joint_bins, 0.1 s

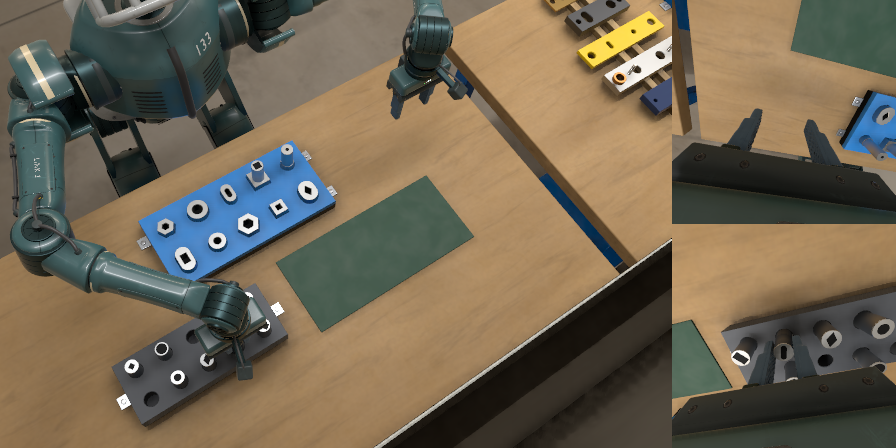R joints 99 22 -99 65 -80 89 -139, 578 -141 68, 0 0 -100, 1 -100 0, 24. L joints 114 79 -91 113 -76 109 -143, 360 379 156, 0 0 -100, 1 -100 0, 60. Torso joints 256. Base. Camera 882 -210 1253, -31 27 -91, 53 84 6

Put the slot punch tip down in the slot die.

132 127 130 126 130 134 128 0 128 128 128 128 128 128 128 138 128 128 128 128
